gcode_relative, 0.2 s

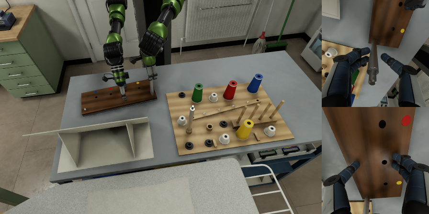R 485 -284 38, 0 0 -100, -100 -1 0, 73, tips 0 -45 145, 12 45 146, -12 46 146. L 522 -135 168, -1 0 -100, -99 -13 1, 24, tips 0 21 144, 12 -20 146, -12 -21 146. Base. Camera 1207 -209 813, -59 10 -80, 22 98 -4

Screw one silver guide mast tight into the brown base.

T1 G91 G1 X0.0 Y0.0 Z0.0 A0.0 B0.0 C0.0 S72.9
T2 G91 G1 X-0.3 Y0.4 Z0.1 A0.0 B0.0 C0.0 S37.5
T2 M100 (index) 0.0 0.9 0.3
T2 M100 (middle) 0.0 2.2 0.3
